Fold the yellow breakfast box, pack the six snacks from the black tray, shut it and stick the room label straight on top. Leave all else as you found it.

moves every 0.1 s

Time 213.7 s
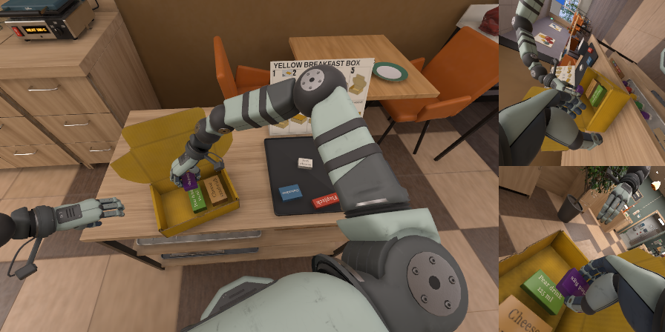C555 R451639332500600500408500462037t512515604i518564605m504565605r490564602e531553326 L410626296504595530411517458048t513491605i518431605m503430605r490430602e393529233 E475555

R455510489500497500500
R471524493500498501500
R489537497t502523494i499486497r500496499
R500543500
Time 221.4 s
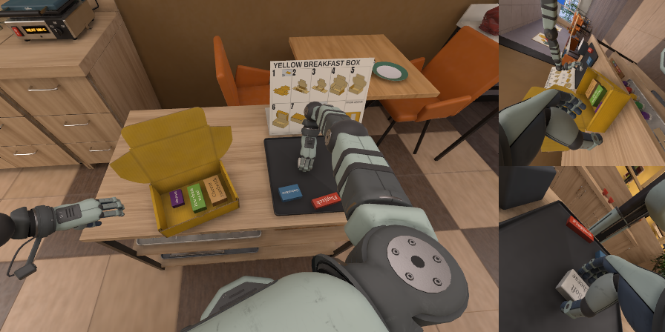C555 R559664369500600500484500401054t512506604i518573605m504573605r489573602e558585328 L410626296504595530411517458048t513491605i518431605m503430605r490430602e393529233 E475555

Rt500508500i500493500m500493500r500493500
Rt500511500i500490500m500490500r500490500
Rt500507500m500496500
Rt501506500i500497500m500498500r500495500
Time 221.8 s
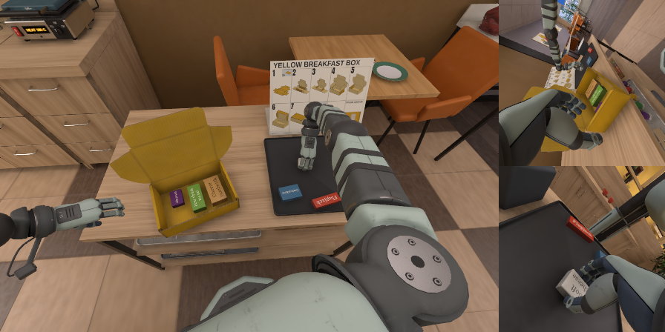C555 R559664369500600500484500401038t512514604i518564606m504565606r489564602e558585328 L410626296504595530411517458048t513491605i518431605m503430605r490430602e393529233 E475555

Rt501514498i500494499m500497499r500497500
Rt502522495i500489498m500494498
Rt501522494r500497500
R501492497t501523494i499486497m500492498
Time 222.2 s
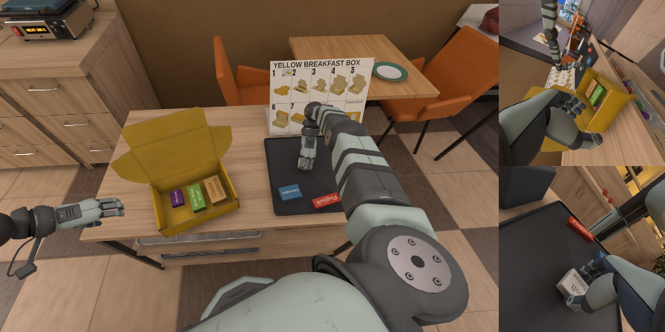C555 R559664369500600500484500401035t513517604i518564605m504564605r489564602e558585328 L410626296504595530411517458048t513491605i518431605m503430605r490430602e393529233 E475555

R502480497r501496499e505482503
R499467497500501500500
R494457495500502500500i500486497
R482459490500505500500
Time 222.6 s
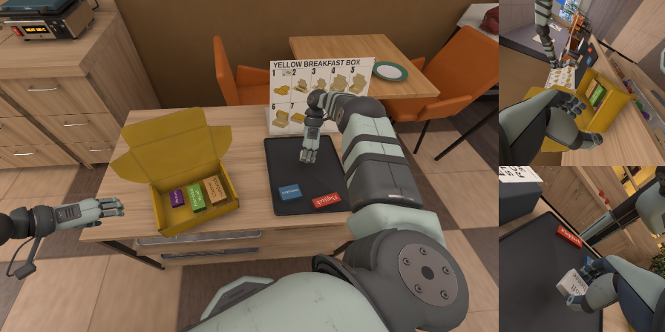C555 R557648368500600500482500402034t513516605i517564605m503563605r490563602e560570329 L410625296504595530411517458048t513491605i518431605m503430605r490430602e393529232 E475555

R466471481500510500500
R456483476500514500500
R453490475500515500500
R453493475499516500500
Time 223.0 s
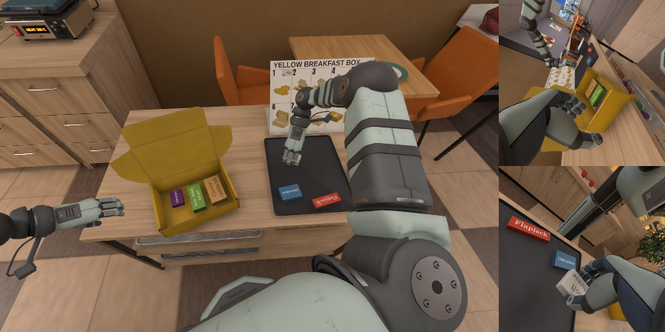C555 R538642358501600500462501408035t513516605i518564605m503563605r490563602e554552328 L410625296504595530411517458048t513491605i518431605m503430605r490430602e393529233 E475555

R454494476499516501500t500523493
R454493477500515501500
R455493477500515500500
R454493477500515500500e493484494
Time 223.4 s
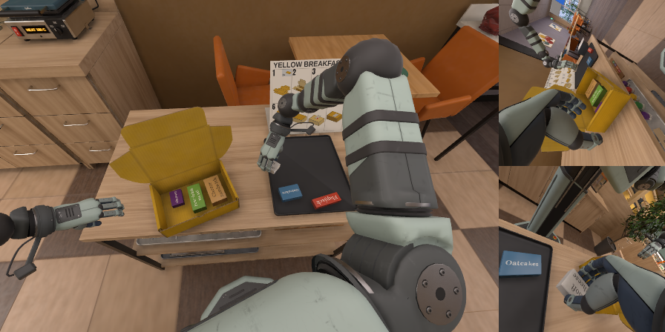C555 R518639348501600500441500419034t513516604i518564605m503563605r490563602e549542325 L410625296504595530411517458048t513491605i518431605m503430605r490430602e393529233 E475555

R454494476500515501500
R466496480500512501500
R485498490
R497499497t499523494
